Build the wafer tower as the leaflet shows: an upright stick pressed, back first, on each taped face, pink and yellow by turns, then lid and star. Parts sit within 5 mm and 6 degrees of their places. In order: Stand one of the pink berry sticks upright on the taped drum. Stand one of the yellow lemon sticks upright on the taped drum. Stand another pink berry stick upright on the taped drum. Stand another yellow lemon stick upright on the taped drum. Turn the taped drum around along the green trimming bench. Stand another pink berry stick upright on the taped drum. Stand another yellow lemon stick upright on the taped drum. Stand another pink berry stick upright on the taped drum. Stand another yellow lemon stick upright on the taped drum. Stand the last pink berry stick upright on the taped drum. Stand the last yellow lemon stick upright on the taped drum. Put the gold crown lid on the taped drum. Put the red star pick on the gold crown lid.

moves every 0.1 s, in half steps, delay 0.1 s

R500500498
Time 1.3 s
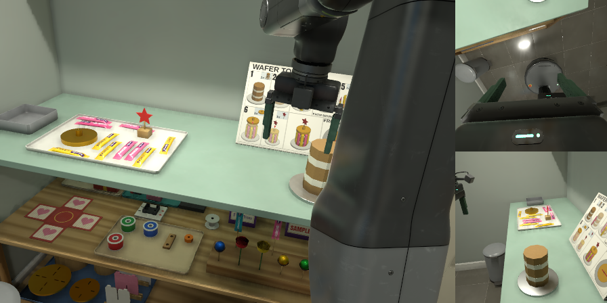C528 R543578402500600500593500464110e540480318

B501502500
B502508500
B504517500
B506525500
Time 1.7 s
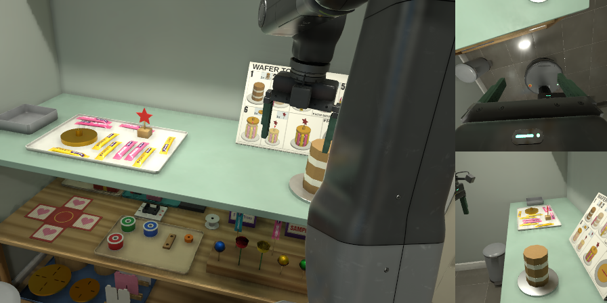C528 R541578404500600500593500464110e537480320

R498500502 B508533500
B509540500
B511546500
B512552500
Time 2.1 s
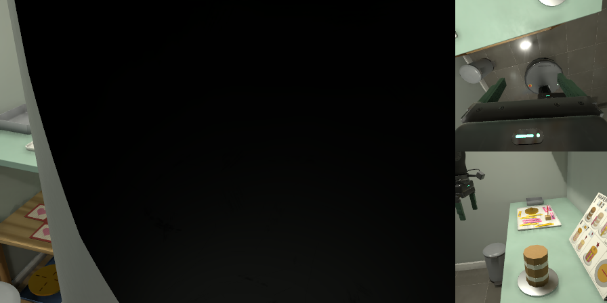C528 R524578416500600500593500464110e523481331

B513557500
B515561499
B516564499
B516566500
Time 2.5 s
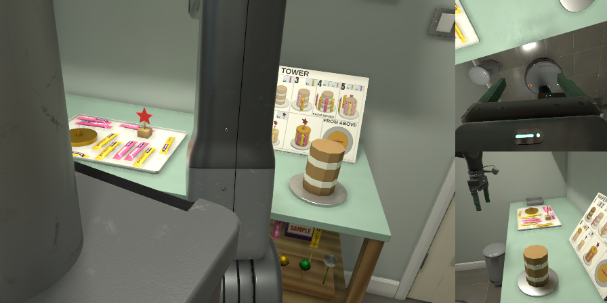C528 R505578431500600500593500464110e501481347

B516567500
B516568500
B516567500
B515565500
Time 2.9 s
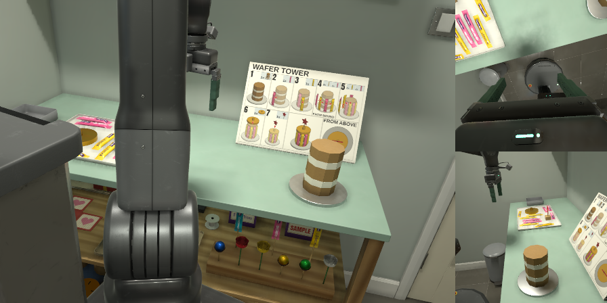C528 R480578450500600500593500464110e477481366

B515562500
B514558500
B513553500
B511547500
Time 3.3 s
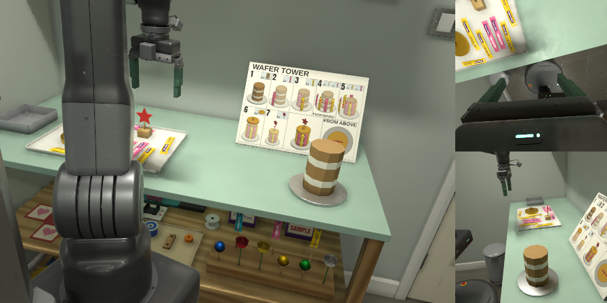C528 R459578466500600500593500464110e455481382

B509541500
B508534499
B507527499
R502498498 B505519500
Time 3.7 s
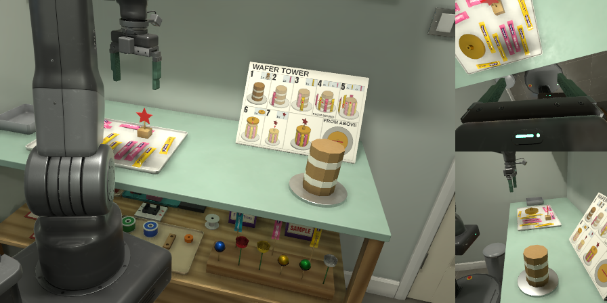C528 R446578475500600500593500464110e443480391

B502511500
hold
hold
hold
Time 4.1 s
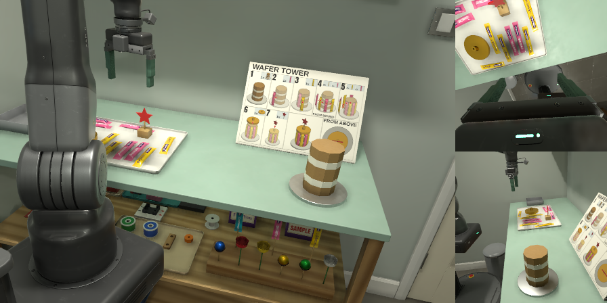C528 R444578477500600500593500464110e440480393

hold
R495510516496498500500
R490524533492496502460
R486544543486494503460
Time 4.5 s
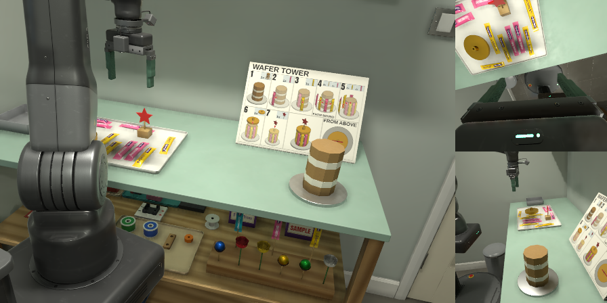C528 R443580480499600497594499465110e439482399

R484560545482492503460
R482572547478492503500
R484578551478492505460
R485584555480492507460
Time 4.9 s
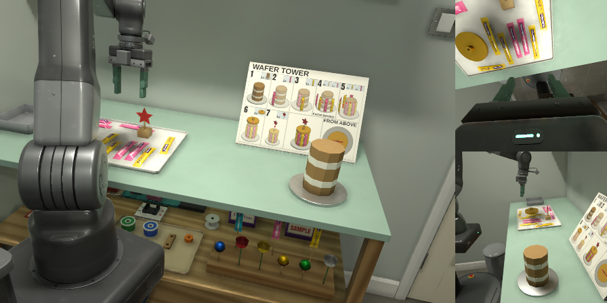C528 R439596491498598481596497472051e436491423

R483588557482492507478
R481588555482492507500
R480586551484492507500
R484584539486494507500
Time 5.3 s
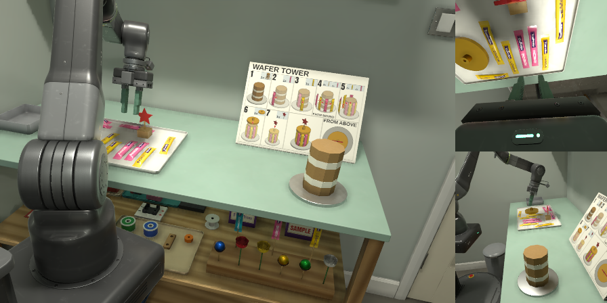C528 R435615504494594467598498478029e433508446

R489578525488494507500
R493564514490496504500
R492550506494498502500
R494528500498498502500
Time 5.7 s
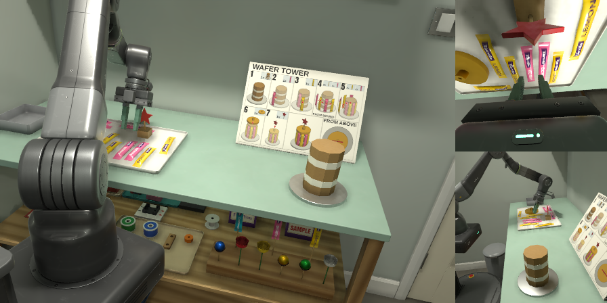C528 R432630508493591459598499481029e431521458

R496510498
R500500498500500500500
hold
hold
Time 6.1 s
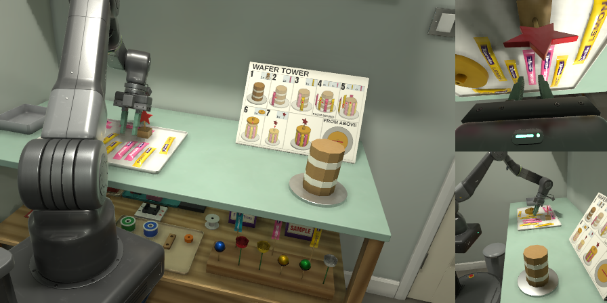C528 R432632508493591458598500482029e431522459

hold
hold
hold
R502496496
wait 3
R496518490
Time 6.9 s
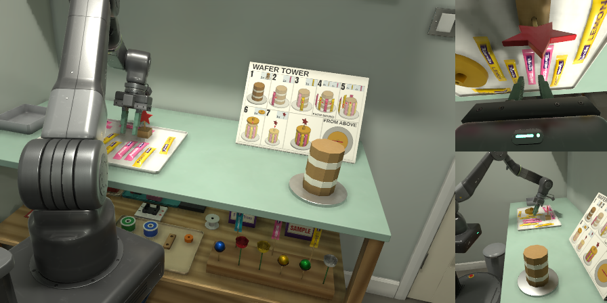C528 R432632508493591458598500482029e431522458

R493536482
R495538480
R497528484
R499520488
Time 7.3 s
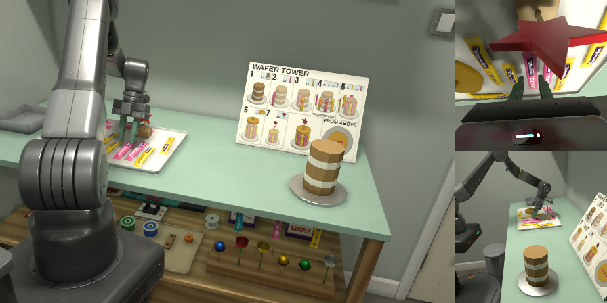C528 R431639505493591458598500482029e430524460

R500512492
hold
R502500498
R502500498500500500489
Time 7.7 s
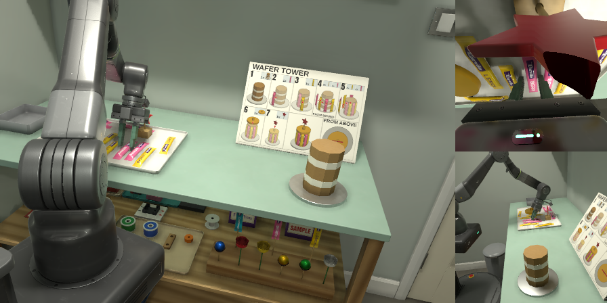C528 R431641504493591458598500482029e430525460

hold
hold
hold
hold
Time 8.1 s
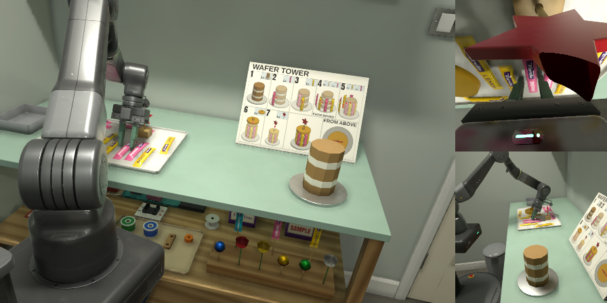C528 R431641504493591458598500482023e430525460

hold
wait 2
R508480496502500500500
R518462489506500500500
R535454480512502497500
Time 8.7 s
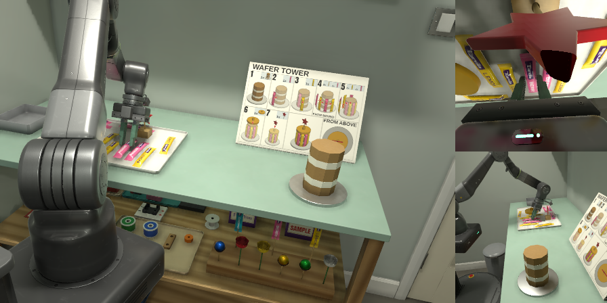C528 R433637503493591460598500482023e431521458

R551454474518504493500
R571456471524504491500
R587460468528504491500
R596466463530504491500
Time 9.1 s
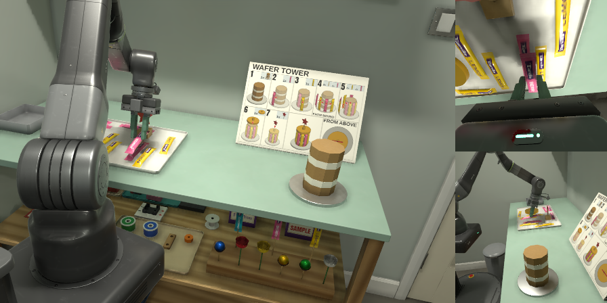C528 R450627497497598479597498478023e438507445

R598468459529504489500
R596470457529504489500
R596472457529504489500
R598474457529504489500
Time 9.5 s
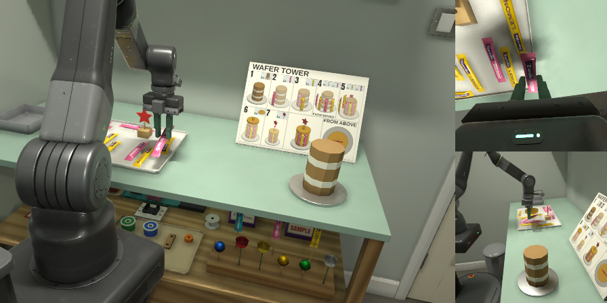C528 R469622489504600499597496475023e447495430

R600478457529504489500
R600480455529504489500
R600482455529504489500
R600482457529504489500
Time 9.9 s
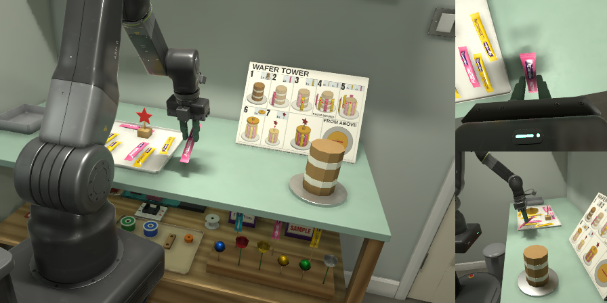C528 R491618479512597521595495471023e455489417

R600482459529504489500
R598484461527504489500
R592484464528506491500
R582486466524506491500
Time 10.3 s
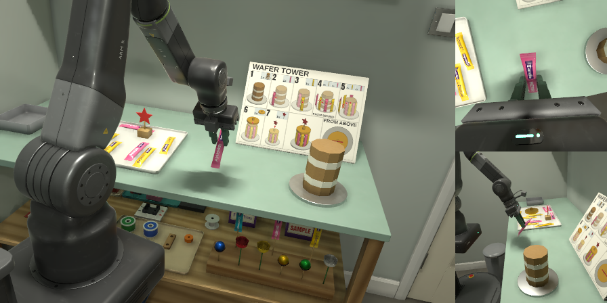C528 R512614471519589541594495467023e462487409

R571490471520504491500
R557494475516502493500
R549496478516502495500
R549496478516502495500
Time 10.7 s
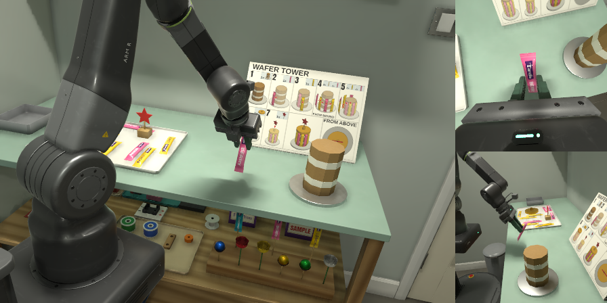C528 R526613465525581552593495463023e469487404

R553494477516502495500
R557494475516502495500
R565494471520502493500
R579496468524502491500
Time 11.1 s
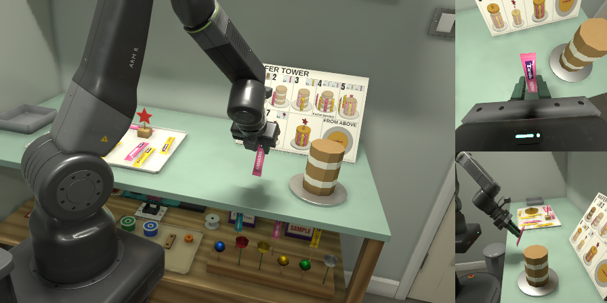C528 R539612460530573562592496461023e479488399

R590496466526502491500
R598502465528502491500
R598508465529504489500
R589518470527504489500
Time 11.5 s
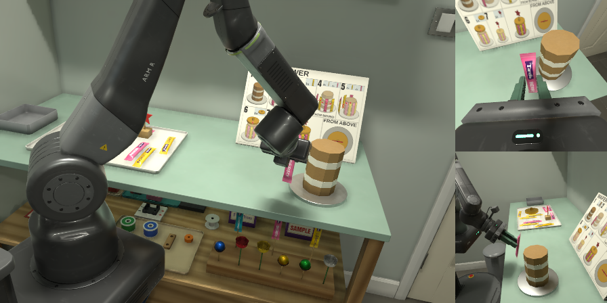C528 R560613452536557574591498458023e498496393

R573526478526504491500
R552532490520502493500
R530534499512502495500
R512522501506502498500
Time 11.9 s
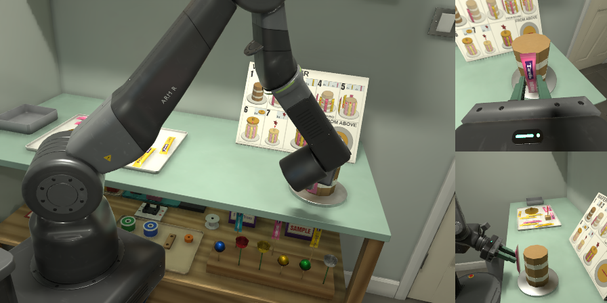C528 R573620450540543581590500456023e515507390

R502510502
hold
hold
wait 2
R496498500
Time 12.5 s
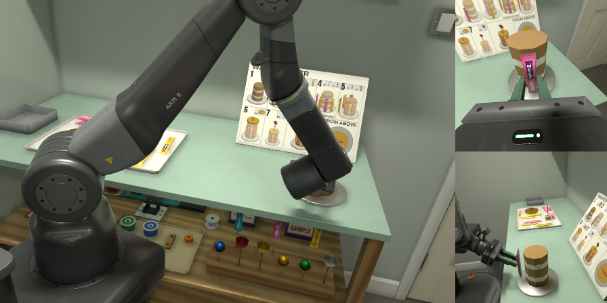C528 R574621450540542581590500456023e516509390

R494498502
hold
hold
hold
R501506514
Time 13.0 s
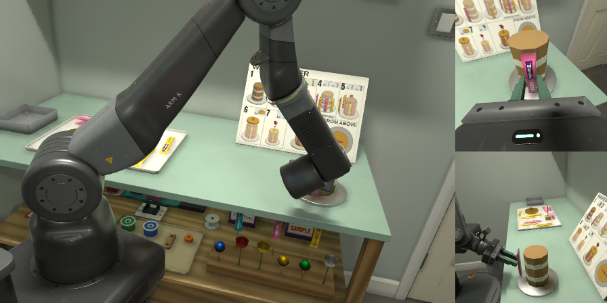C528 R573621450540543581590500456023e516508390

R503512526500498500500
R505510526
R507504516
R502500510
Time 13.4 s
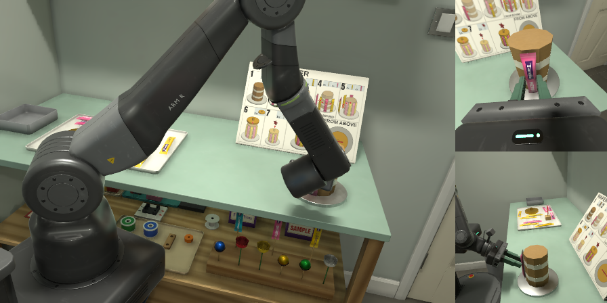C528 R575623455539543581590500456023e518511393

R500500506
R500500506
R500502506
hold
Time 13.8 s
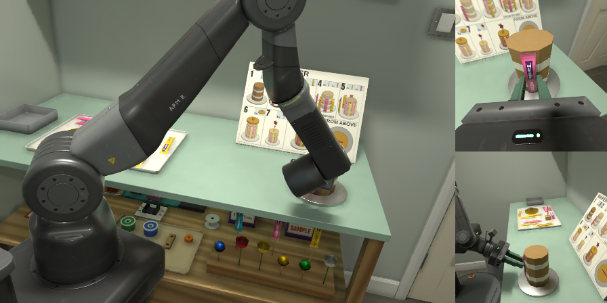C528 R575623456540542582590500456023e518511394

R498504504
R498506502500500500500
R500508502
hold
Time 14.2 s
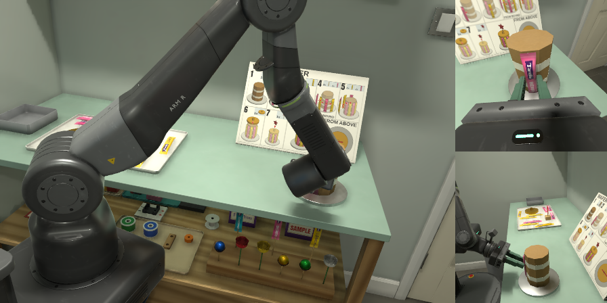C528 R575623456540541582590500456023e519512394

R500506504498500500514
R500506504498500500507
R500506506
hold
hold
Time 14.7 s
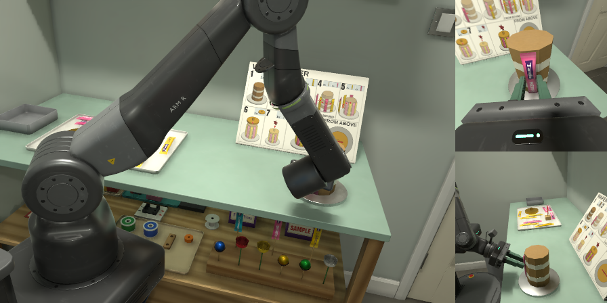C528 R575624457540541582590500456030e519513394

hold
hold
R498498498
hold
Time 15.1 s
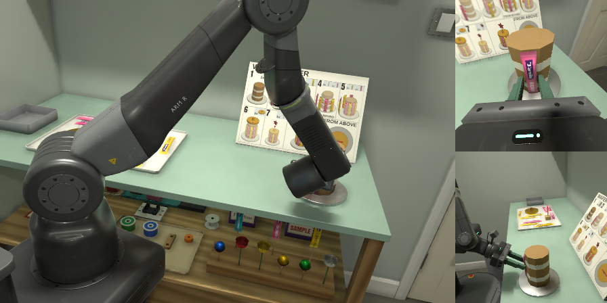C528 R576624457540542582590500456030e519512395

hold
R498494496
R496490494500498500488
hold
R498496498
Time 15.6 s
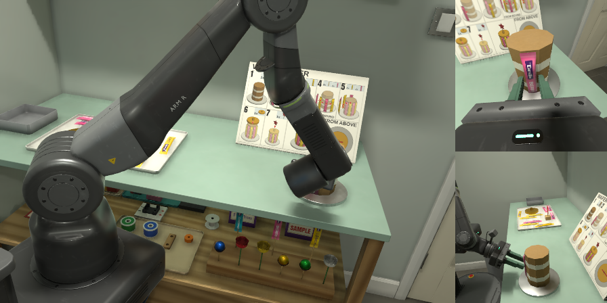C528 R575623456539542582590500457030e518512394

hold
hold
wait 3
R496498498
R496496494
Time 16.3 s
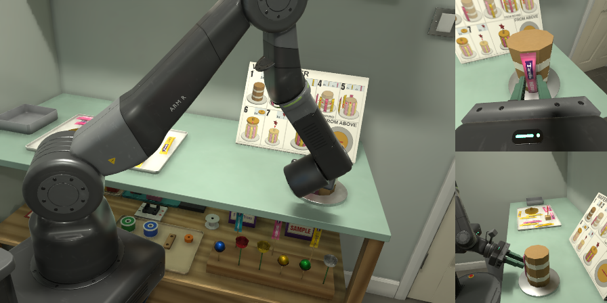C528 R576623456539542582590500457023e518512394

R495494484
R495492478
R497494488
R500498500
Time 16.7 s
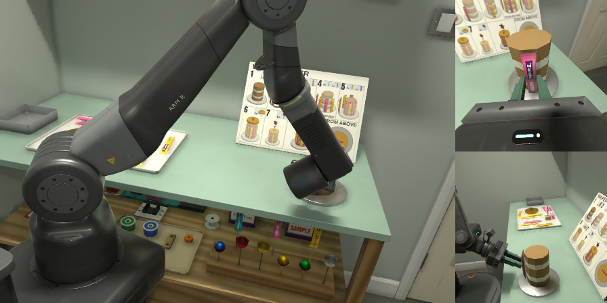C528 R575622453539542582590500457023e518510392

R500500504
hold
hold
R500500506500502500500
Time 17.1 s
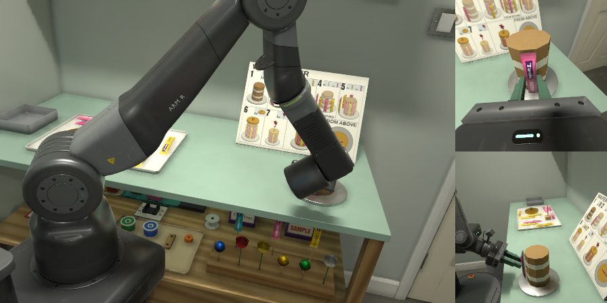C528 R575623454539542582590500457023e518511392

R501500512500504500500
R501500512
R502498510
R502498508
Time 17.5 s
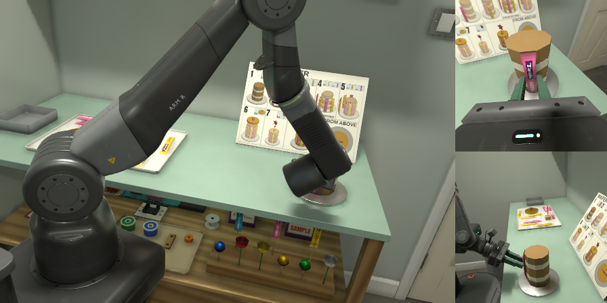C528 R576623456540542581590500456023e518511394

R502500506
R500500504
hold
R498502502
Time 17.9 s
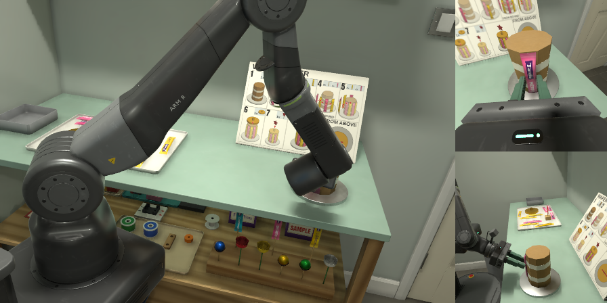C528 R577623457540542581590500456023e518512394

R500504502
hold
R498506502
hold
